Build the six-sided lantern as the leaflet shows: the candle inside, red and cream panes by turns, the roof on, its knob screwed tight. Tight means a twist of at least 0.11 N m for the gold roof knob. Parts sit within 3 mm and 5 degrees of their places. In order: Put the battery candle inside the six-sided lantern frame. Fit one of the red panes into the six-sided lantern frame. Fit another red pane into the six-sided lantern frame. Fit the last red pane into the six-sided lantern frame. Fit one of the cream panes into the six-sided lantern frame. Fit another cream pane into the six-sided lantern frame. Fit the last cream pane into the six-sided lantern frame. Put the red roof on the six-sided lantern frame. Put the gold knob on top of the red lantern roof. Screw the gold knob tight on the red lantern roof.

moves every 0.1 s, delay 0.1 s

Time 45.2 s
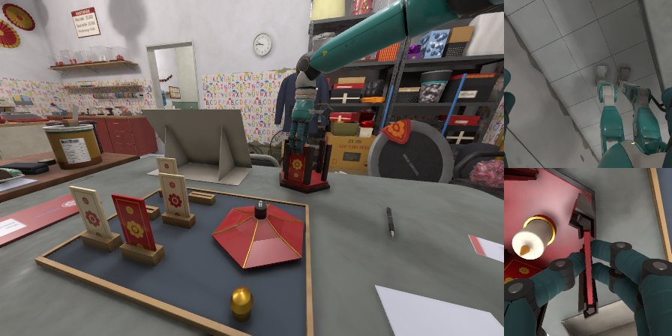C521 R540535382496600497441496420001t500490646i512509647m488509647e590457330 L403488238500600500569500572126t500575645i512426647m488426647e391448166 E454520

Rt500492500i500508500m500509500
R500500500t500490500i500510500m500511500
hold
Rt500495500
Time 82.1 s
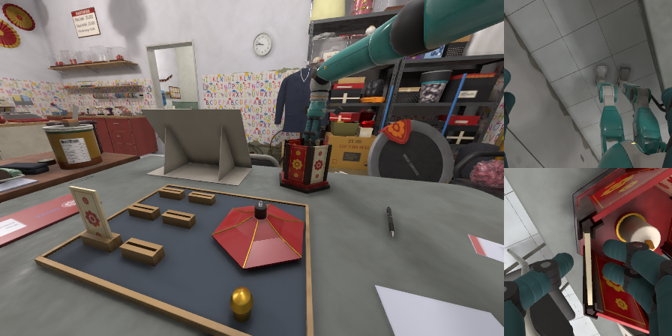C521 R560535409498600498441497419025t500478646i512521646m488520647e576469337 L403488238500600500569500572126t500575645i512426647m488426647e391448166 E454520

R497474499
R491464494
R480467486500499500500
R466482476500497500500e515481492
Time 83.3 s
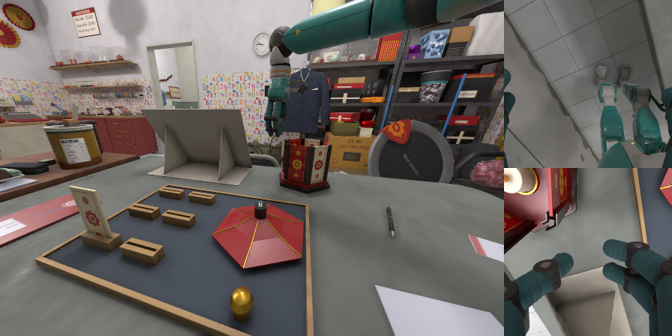C521 R519521382499600499450498413025t500478646i512521646m488521647e579460335 L403488238500600500569500572126t500575645i512426647m488426647e391448166 E454520

R455502469500496500500
R454500469500496500500e475504508
R455499468500497500500e474502507
R456499467500497500500
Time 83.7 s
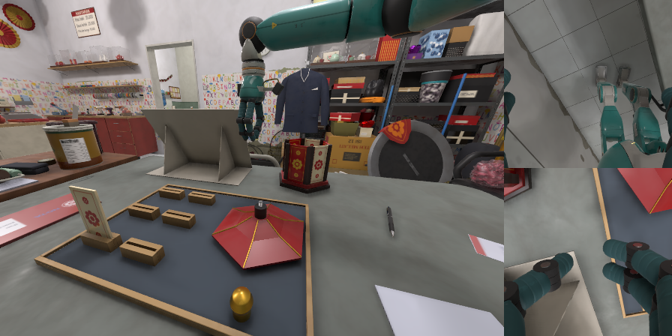C521 R500521368499600499455499411025t500478646i512521646m488521647e570462338 L403488238500600500569500572126t500575645i512426647m488426647e391448166 E454520

R456501467500497500500
R454503468500496500500
R453505468500496500500
R453505466500497500500
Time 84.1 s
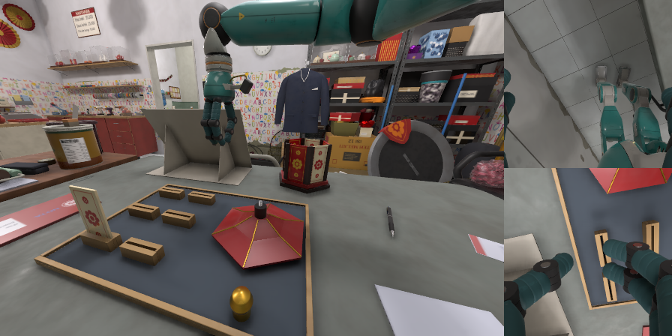C521 R480522354500600500459499409025t500478646i512521646m488521647e556464341 L403488238500600500569500572126t500575645i512426647m488426647e391448167 E454520

R453505466500497500500
R454503467500497500500
R456503469500497500500
R457505469500496501500
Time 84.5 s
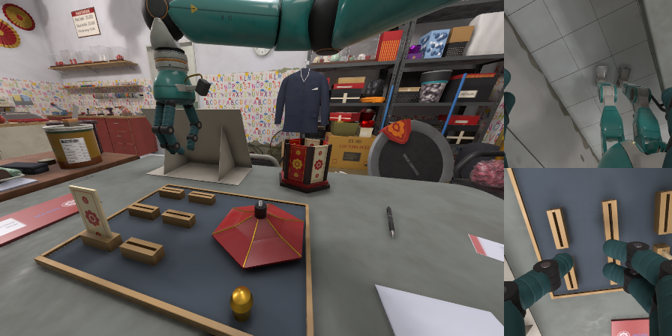C521 R461523340500600500463500407025t500478646i512521646m488521647e538468341 L403488238500600500569500572126t500575645i512426647m488426647e391448167 E454520

R457507468500496501500e457503488
R456508469500497500500
R454506469500497500500
R454506469500497500500
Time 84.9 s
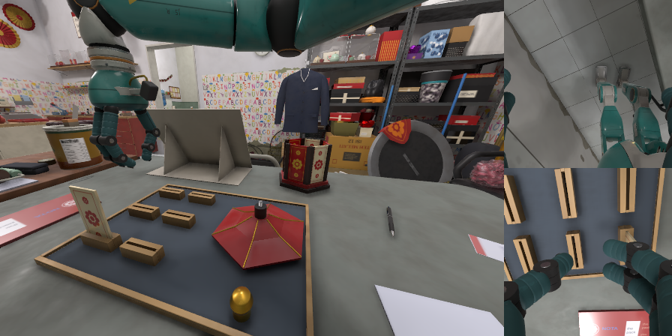C521 R442527326500600499468500405025t500478646i512521646m488521647e519470335 L403488238500600500569500572126t500575645i512426647m488426647e391448166 E454520

R460503473501497501500
R472503480501498501500
R484501488
R494501495500499500500
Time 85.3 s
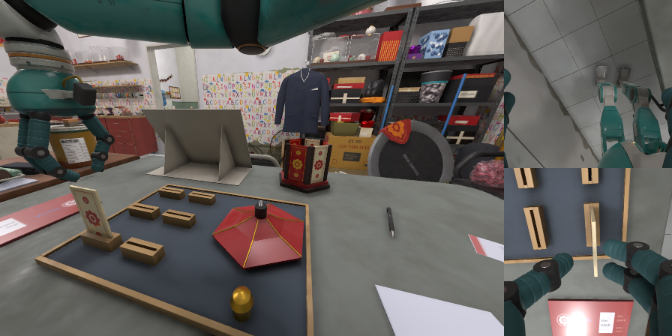C521 R427528316500600500472500404025t500478646i512521646m488521647e502471326 L403488238500600500569500572126t500575645i512426647m488426647e391448167 E454520

hold
hold
hold
R499506501t500502499m500499499
R499514501t500507498i500496499m500495499
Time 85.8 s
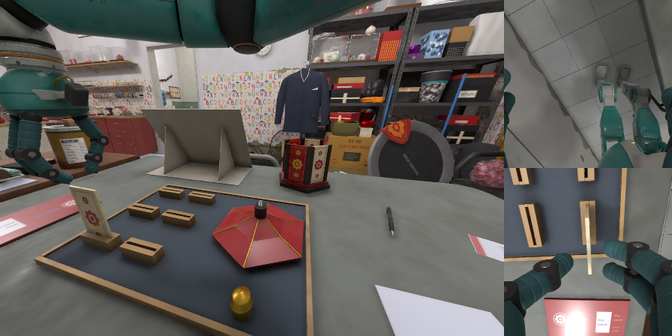C521 R426528315500600500472500404025t500478646i512521646m488521647e500471325 L403488238500600500569500572126t500575645i512426647m488426647e391448166 E454520

R499522500t500502500i500499500m500499500
R499525500500501501500t500506498i500495499m500495499
R499522501t500498501i500499501m500500501
R499516501t500503500i500498500m500498500
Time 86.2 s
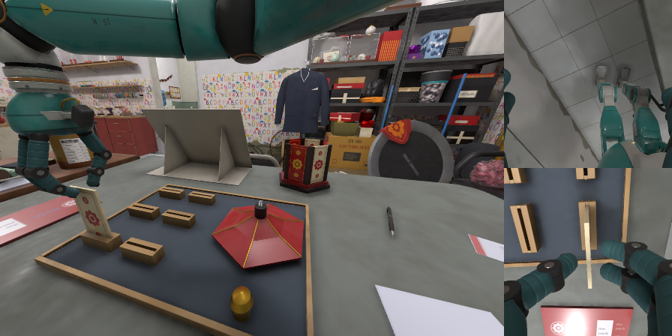C521 R426536315500600500472500404018t500483645i512519646m488518646e500475324 L403488238500600500569500572126t500575645i512426647m488426647e391448166 E454520

R500508501t500497501i500500501m500501501
R500502500
hold
Rm500501500
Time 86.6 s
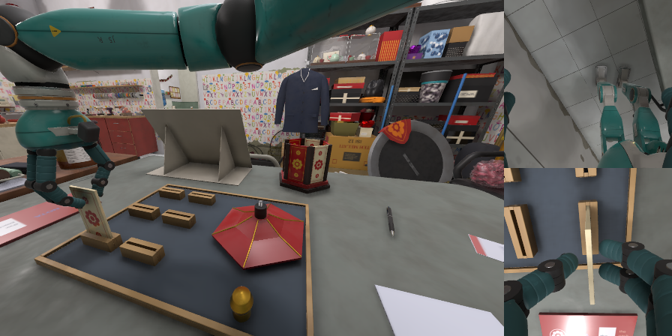C521 R426540316500600500472500404018t500482645i512518647m488517647e500478324 L403488238500600500569500572126t500575645i512426647m488426647e391448166 E454520

Rt500503500i500496500m500496500
Rt500504500i500495500m500495500
Rt500504500i500495500m500495500
Rt500504501i500495500m500495500
Rt500504501i500495500m500495500
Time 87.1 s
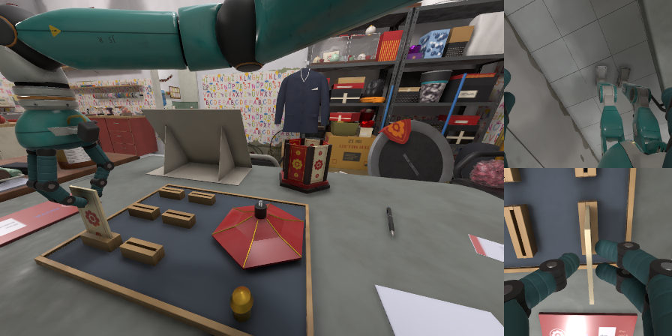C521 R426540316499600500472500404012t500484645i512514647m488513647e500478324 L403488238500600500569500572126t500575645i512426647m488426647e391448166 E454520

Rt500505500i500494500m500495500
Rt500506500i500494500m500494500
Rt500506500i500495500m500495500
Rt500503498i500497498m500497498
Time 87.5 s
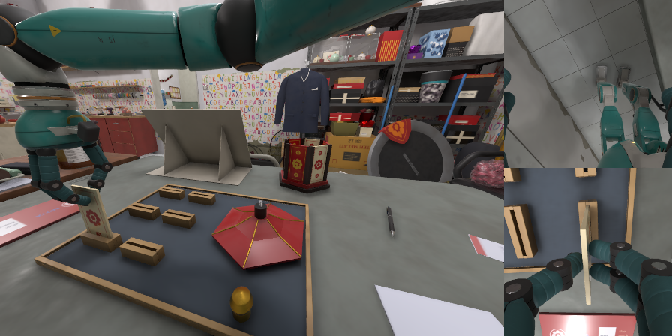C521 R426540316499600500472500404002t500489646i512508647m488508647e500478324 L403488238500600500569500572126t500575645i512426647m488426647e391448166 E454520

Rt500509495i500493496m500493496
Rt500515492i500488494m500489494
Rt500516491i500488494m500488494
Rt500516492
hold
R500499500i500488495
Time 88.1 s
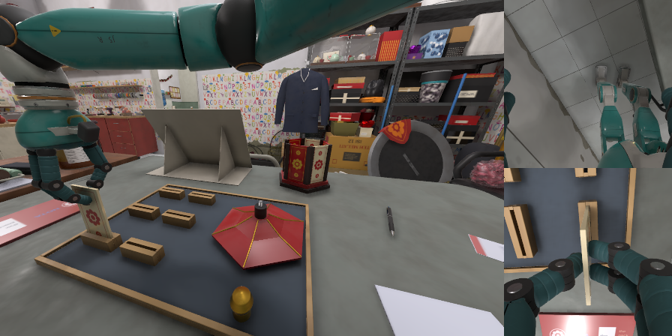C521 R426540316499600500471500404000t500491645i512507646m488507646e500478324 L403488238500600500569500572126t500575645i512426647m488426647e391448166 E454520

R501492500
R502481500
R502466499
R501453499
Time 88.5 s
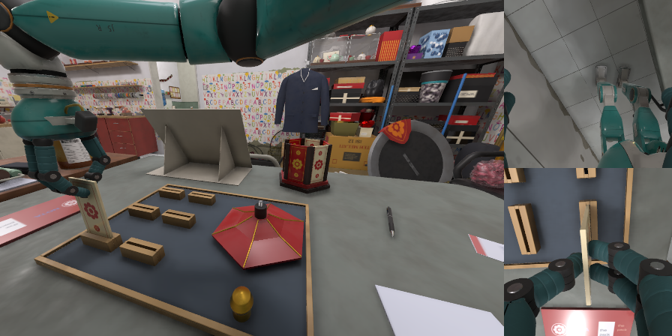C521 R426535315499600500472500404000t500491645i512507646m488507646e500476324 L403488238500600500569500572126t500575645i512426647m488426647e391448166 E454520

R499446499
R500446499
R505446504500502499500
R512448510500504499500
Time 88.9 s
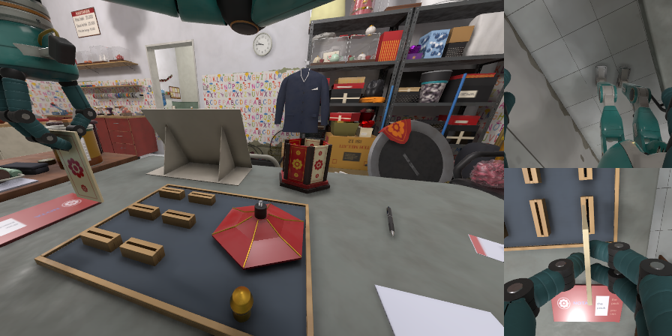C521 R426512315499600500471500404000t500491645i512507647m488507646e500465324 L403488238500600500569500572126t500575645i512426647m488426647e391448166 E454520

R523461518499509500500
R534477525499513500500
R541489530499515500500
R542495531499516500500
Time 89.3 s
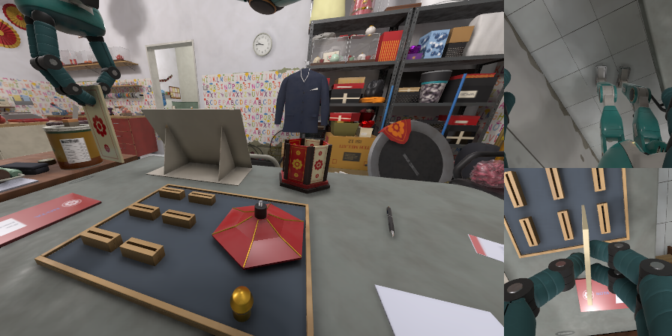C521 R437498324499600500458499409000t500491645i512507647m488507646e508456329 L403488238500600500569500572126t500575645i512426647m488426647e391448167 E454520

R543501533499516500500
R543504535499516500500
R542502535499516500500
R541500534500516500500
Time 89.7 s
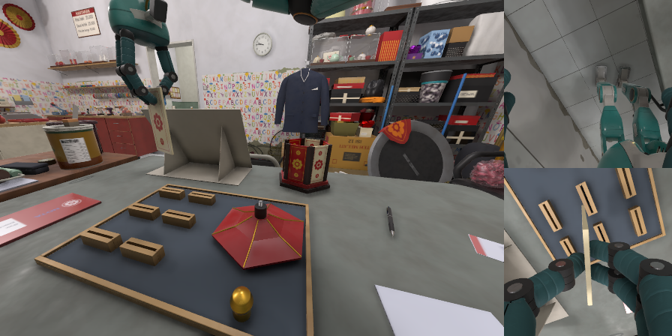C521 R456498338498600499437498422000t500491645i512507647m488507646e527457337 L403488238500600500569500572126t500575645i512426647m488426647e391448166 E454520

R542501533500516500500
R543502533499516500500
R543501533499516500500
R543501532500516500500
